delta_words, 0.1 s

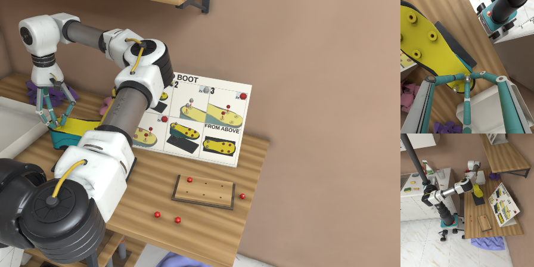R -399 655 889, 0 100 0, -99 0 -15, 17, tips 0 -15 199, 13 6 199, -13 7 200. Camera 840, 5 60 80, 100 -8 0

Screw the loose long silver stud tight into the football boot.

R left 1 up 3 ccw 36 open 2t500499500i500501500m498501500
